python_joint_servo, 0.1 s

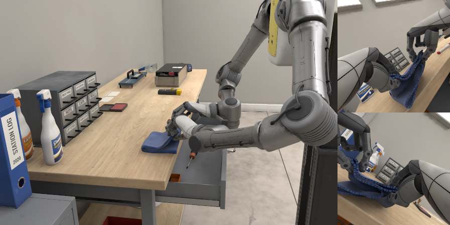R joints 32 16 -95 93 -55 -87 107, 487 80 227, 73 10 -68, 67 10 73, 5, tips 17 38 134, 26 59 135, 6 60 135, -11 45 63. L joints 0 56 -38 105 -143 -15 -174, 481 192 227, 58 -44 -68, -54 41 -73, 4, tips 17 -40 135, 26 -60 135, 7 -61 135, -11 -44 70. Torso joints 923. Camera 282 1288 688, 18 -93 -32, -98 -18 -3
right.servo_j([0.563, 0.280, -1.665, 1.617, -0.956, -1.520, 1.860])
right.gripper.move(0.005)
right.move_thumb(0.017, 0.038, 0.134)
right.move_index(0.026, 0.059, 0.135)
right.move_middle(0.006, 0.060, 0.135)
right.move_ring(-0.011, 0.045, 0.063)
left.servo_j([-0.005, 0.979, -0.665, 1.827, -2.492, -0.264, -3.033])
left.gripper.move(0.004)
left.move_thumb(0.017, -0.040, 0.135)
left.move_index(0.026, -0.060, 0.135)
left.move_middle(0.007, -0.061, 0.135)
left.move_ring(-0.011, -0.044, 0.070)
torso.move(0.923)

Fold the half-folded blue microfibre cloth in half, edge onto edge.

right.servo_j([0.562, 0.279, -1.666, 1.614, -0.958, -1.520, 1.862])
right.gripper.move(0.000)
right.move_thumb(0.017, 0.043, 0.133)
right.move_index(0.025, 0.057, 0.134)
right.move_middle(0.006, 0.058, 0.134)
left.servo_j([-0.006, 0.978, -0.667, 1.824, -2.493, -0.268, -3.033])
left.gripper.move(0.002)
left.move_thumb(0.017, -0.042, 0.134)
left.move_index(0.026, -0.058, 0.135)
left.move_middle(0.007, -0.060, 0.135)
left.move_ring(-0.011, -0.044, 0.069)
